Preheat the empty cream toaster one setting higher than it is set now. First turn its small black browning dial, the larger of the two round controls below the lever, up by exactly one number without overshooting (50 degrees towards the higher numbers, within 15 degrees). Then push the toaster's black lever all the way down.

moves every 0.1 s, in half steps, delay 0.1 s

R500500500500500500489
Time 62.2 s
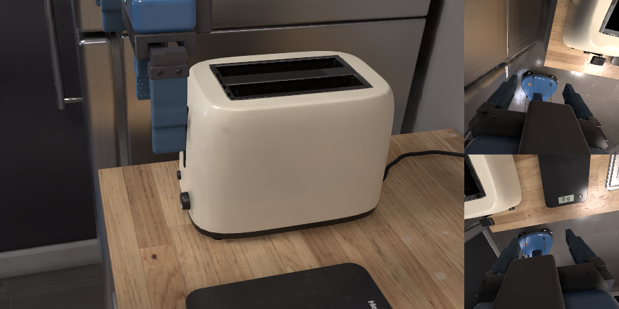C532 R486567371500600500527500404094e412532350 L462565438501600500527500404094e386531436

R495508504499498494500
R488522511497498486478
R481542521496496478500
R476558527493494471486
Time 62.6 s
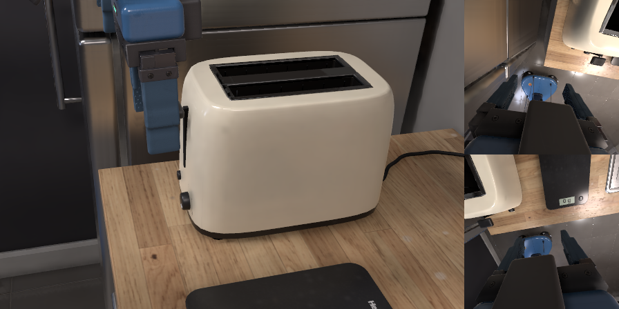C532 R484570372507600498528496404072e409536351 L462565438501600500527500404094e386531436

R476564532494494467500 L497498501
R477562533492494465489
R481562535492494465500
R485562536493492464490
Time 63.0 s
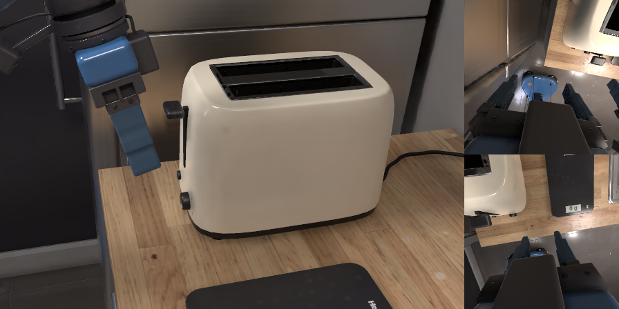C532 R479584380531595493531483406051e393551352 L462565438501600500527500404094e386531436

R488560535493492464500
R491560538495494465500
R494562540494494467500
R497562539492494465500
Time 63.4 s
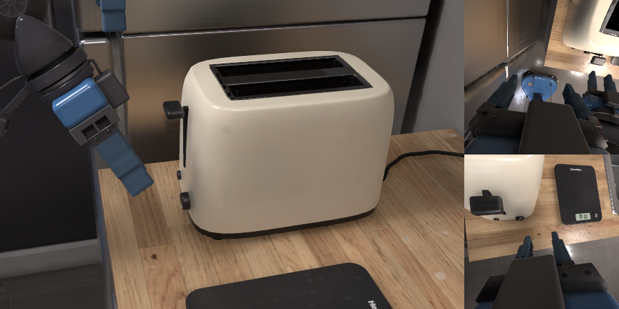C532 R477598388555583491529470409041e378560352 L462565438501600500527500404094e386531436

R499554536494494467500
R502546533495494472500
R502536526496496481500
R502524518497496486500
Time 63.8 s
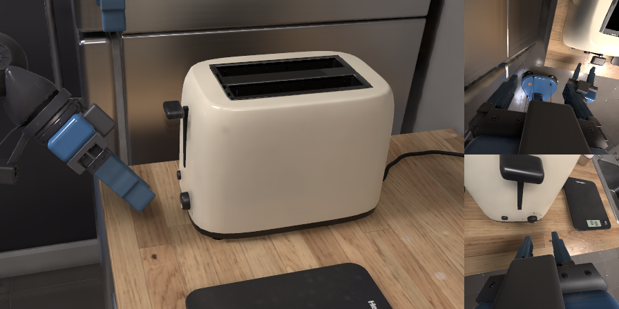C532 R477609395573568489525459412041e372562353 L462565438501600500527500404094e386532436

R500512510498498492500
R501504503
hold
hold
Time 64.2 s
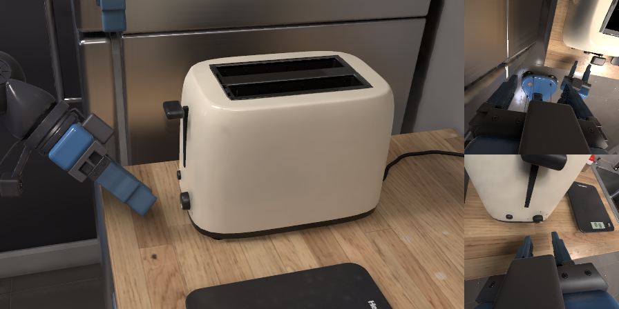C532 R478611397576564489524457413041e371562354 L462565438501600500527500404094e386532436

R500500500500500500491
R511504502
R524508504
R534512507
R539512507
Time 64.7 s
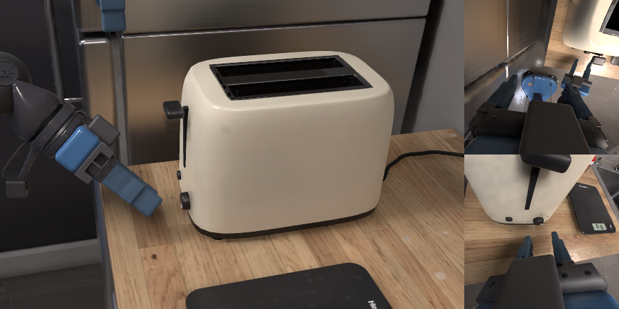C532 R480612398576564489524457413040e374561356 L462565438501600500527500404094e386532436

R532508507
R520504506
R509502504
hold
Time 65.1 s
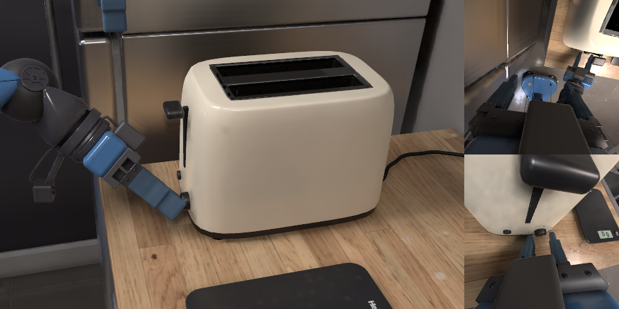C532 R487615399576564489524457413032e380556360 L462565438501600500527500404094e386532436

L498498499
R498498499500500500484
hold
hold
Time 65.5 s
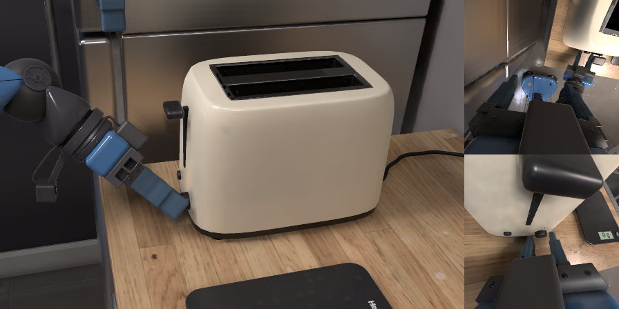C532 R487615399576564489524457413032e381556360 L462565438501600500527500404094e386532436

hold
hold
hold
R500500500503498499500
R502500501512498504490
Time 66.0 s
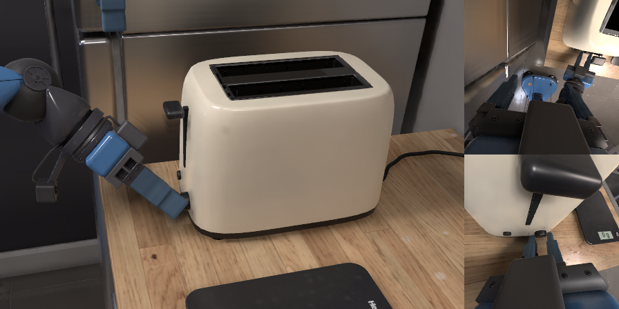C532 R487615399576564489524457413023e381556360 L462565438501600500527500404094e386531436

R501500503520500506500
R501500503529500508500
R501500503535500509500
R501500503535500509500
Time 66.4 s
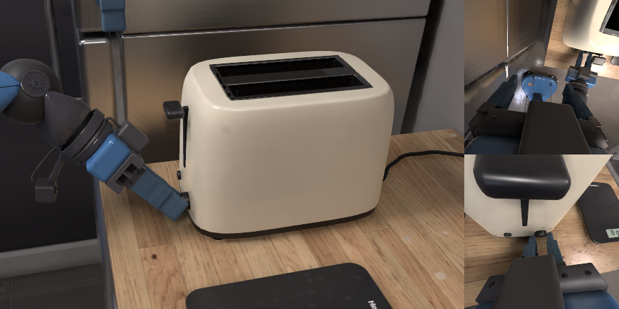C532 R487615400574568499526471408023e380558356 L462565438501600500527500404094e386531436

R501500503535500509500
R501500503535500509500
R499500504535500509500
R499500504534502511500
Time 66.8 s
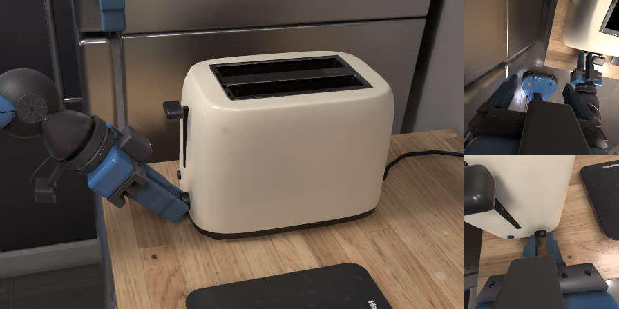C532 R487615400568570519527499404023e378560351 L462565438501600500527500404094e386531436

R499500504535502512500
R501500503536500511500
R501500503533500508500
R501500503524502507500
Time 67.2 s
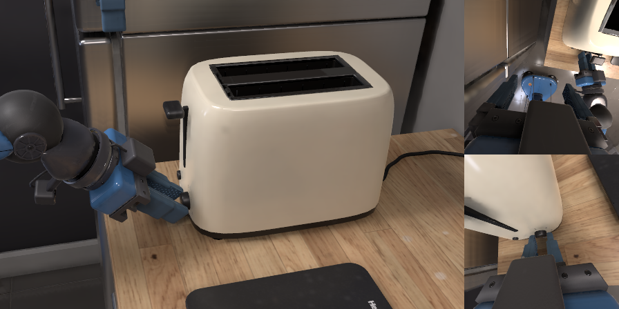C532 R487615401563568538526528408023e378561347 L462565437501600500527500404094e386531436

R501500503517502507500
R501500503509500504500
hold
hold
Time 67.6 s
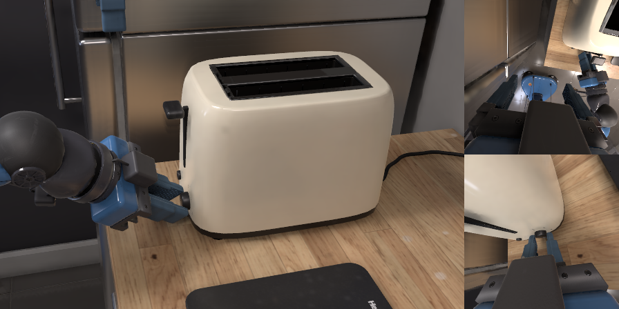C532 R487615401560564548524542413023e379561345 L462565438501600500527500404094e386531436

R501500503500500500514
R501500503500500500510
hold
hold
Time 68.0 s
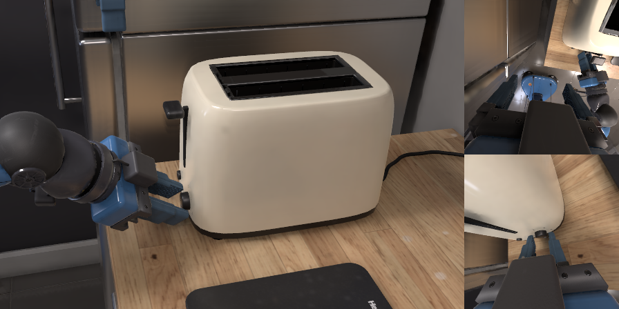C532 R487615401560564548524542413036e379561345 L462565438501600500527500404094e386531436

hold
hold
R497498498
R485492494496500502500
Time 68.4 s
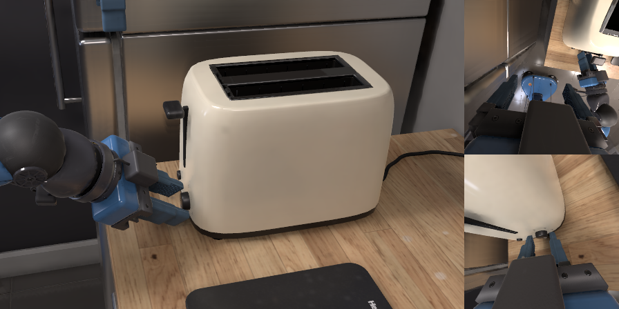C532 R487615401560564548524542413033e379561345 L462565438501600500527500404094e386531436

R470480491492500504492
R458458493487498505500
R455436495482496509492
R460422499478496511500
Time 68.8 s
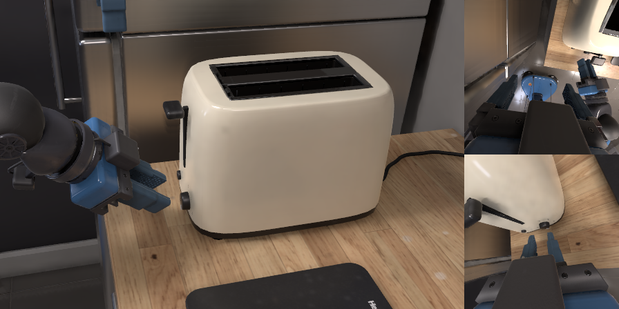C532 R480608400557570543524536410018e373564344 L462565438501600500527500404094e386531436

R469418503475496512493
R483418508474496513500
R494416513473496515491
R505420518470494516500
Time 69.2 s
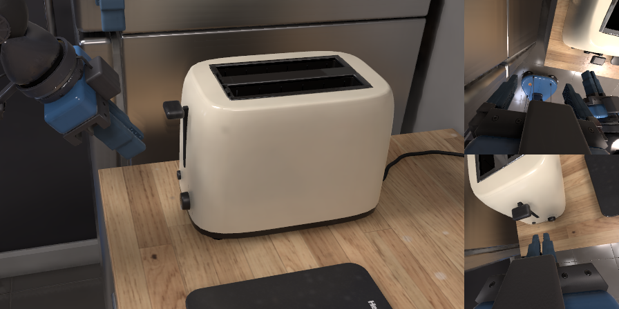C532 R474590401549581531524522405002e375563347 L462565438501600500527500404094e386531436

R514426522470494516500
R524446521474496513500
R534470518478496511500
R531492514485496507500
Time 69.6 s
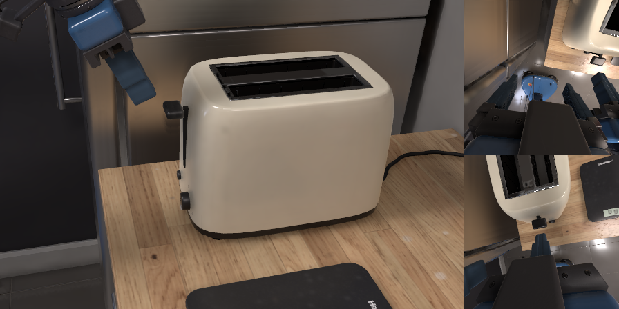C532 R478577405539591515526505403000e389552358 L462565438501600500527500404094e386531436

R526504511491498503500
R515506503
hold
hold
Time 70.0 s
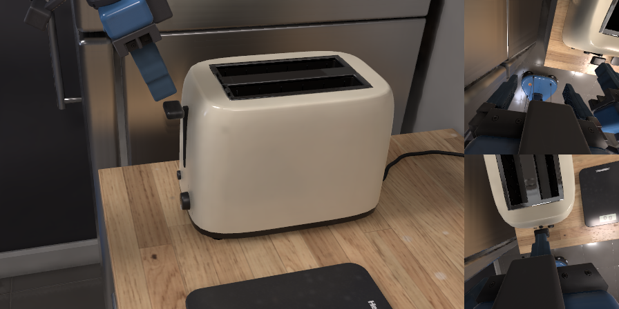C532 R483577407536593509527499404000e396545362 L462565438501600500527500404094e386532436

hold
hold
hold
R500514500
R500530500
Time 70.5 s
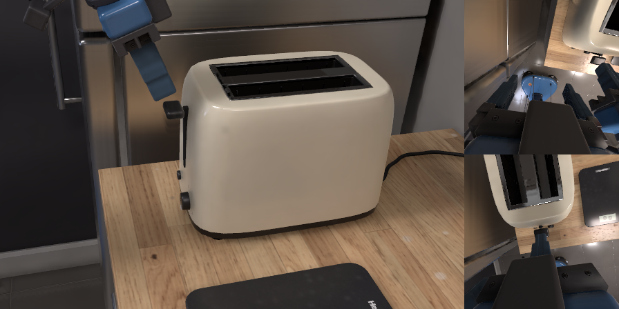C532 R483577407536593510527499404000e395545362 L462565438501600500527500404094e386531436

R500544500
R498552499
R498556499
R498556499
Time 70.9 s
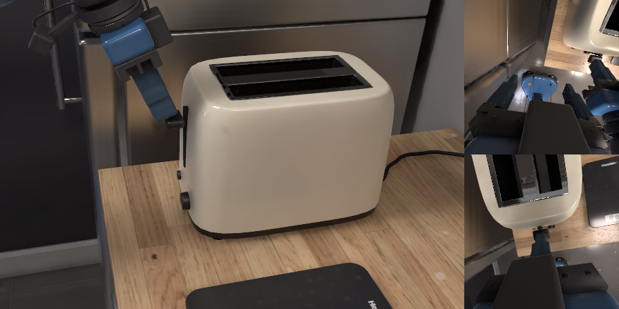C532 R483586407536593510527499404000e394547361 L462565438501600500527500404094e386531436

R500550500
R500544500
R500532500
R500520500
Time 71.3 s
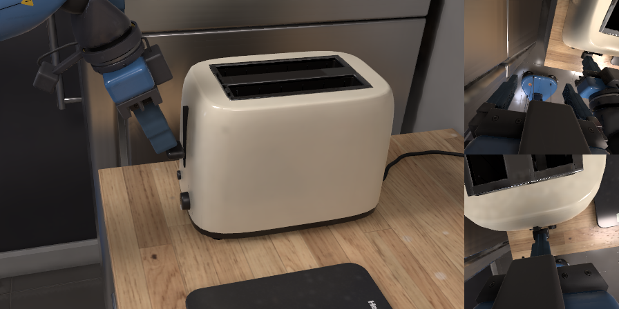C532 R483597407537593510527500404000e393548361 L462565438501600500527500404094e386531436

R500508500
hold
hold
hold
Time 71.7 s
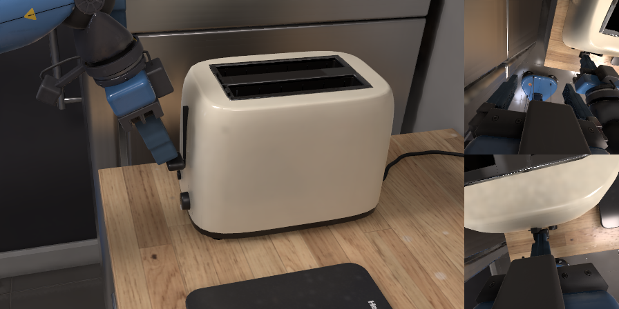C532 R483600407536593510527499404000e393548361 L462565438501600500527500404094e386531436

hold
R491484499500500500530
R483466496500500500540
R473452493500500500540
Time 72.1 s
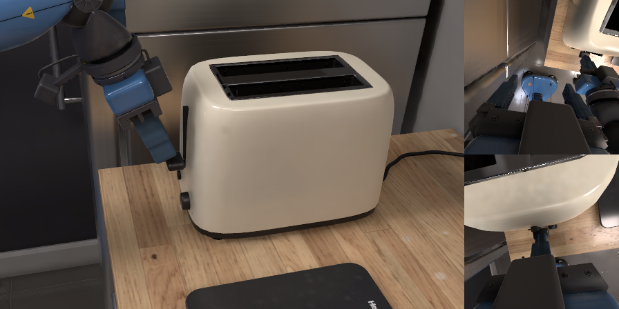C532 R482599407536593510527500404000e392548360 L462565438501600500527500404094e386531436

R464448489500500500540
R456448487500500500540
R454452485500500500540
R459462489500500500540
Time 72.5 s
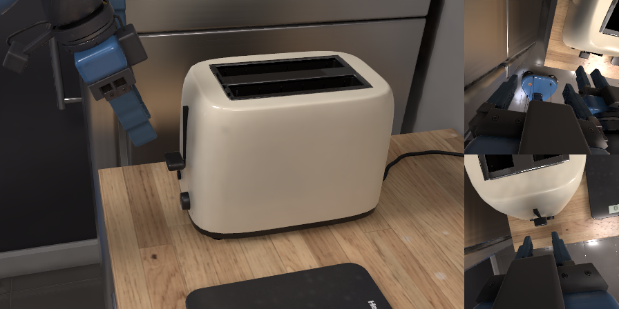C532 R475588405537592510527500404048e387553358 L462565438501600500527500404094e386531436

R470474491499500502532
R483488496
hold
hold
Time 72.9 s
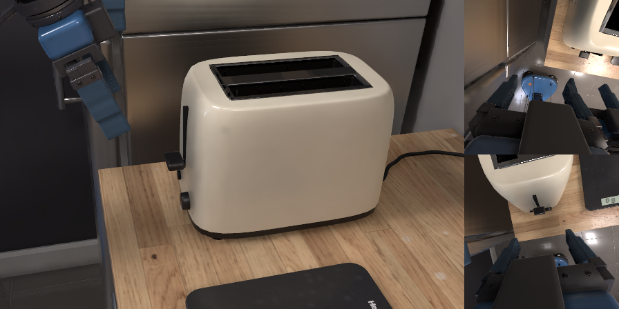C532 R468582403536593510527500404094e384555357 L462565438501600500527500404094e386531436

R500498500
hold
hold
hold
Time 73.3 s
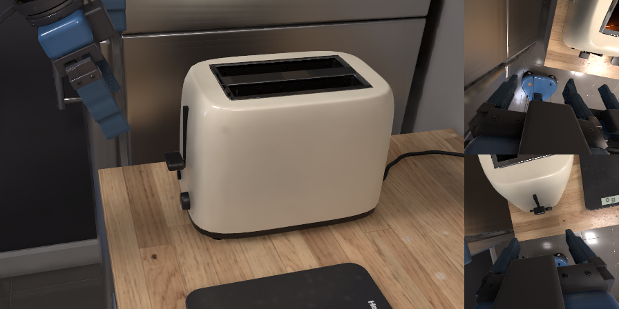C532 R468582403536593510527500404094e384555357 L462565438501600500527500404094e386531436

hold
hold
hold
hold
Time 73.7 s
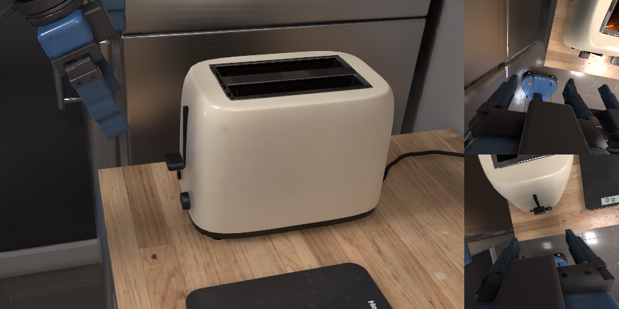C532 R468582403536593510527500404094e384555357 L462565438501600500527500404094e386531436

hold
hold
hold
hold
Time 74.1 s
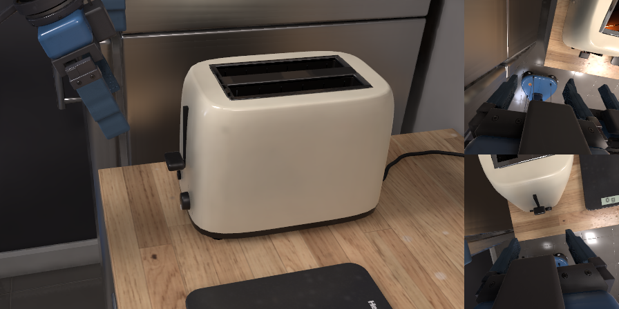C532 R468582403536593510527500404094e384555357 L462565438501600500527500404094e386531436

done
